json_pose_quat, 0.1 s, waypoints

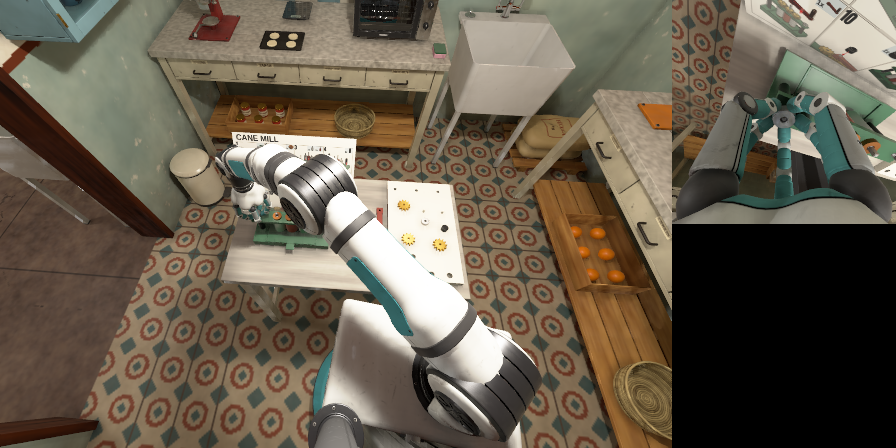R 455 570 105, 0 0 -100, -36 -93 1, 24, tips 0 -19 147, 19 -6 146, 12 16 146, -12 17 147, -19 -6 146. Base. Camera 7 205 925, 49 10 -87, 20 -98 0
{"arm": {"position": [0.455, 0.570, 0.105], "rotation": [0.003, 0.983, -0.183, -0.001], "gripper": 0.024, "thumb": [0.000, -0.019, 0.147], "index": [0.019, -0.006, 0.146], "middle": [0.012, 0.016, 0.146], "ring": [-0.012, 0.017, 0.147], "little": [-0.019, -0.006, 0.146]}, "base": [0.000, 0.000, 0.000]}

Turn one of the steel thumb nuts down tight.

{"arm": {"rotation": [0.003, 0.990, -0.144, -0.001], "gripper": 0.010, "thumb": [0.000, -0.018, 0.146], "index": [0.017, -0.005, 0.145], "middle": [0.011, 0.014, 0.146], "ring": [-0.010, 0.015, 0.146], "little": [-0.018, -0.005, 0.145]}, "base": [0.000, 0.001, 0.000]}
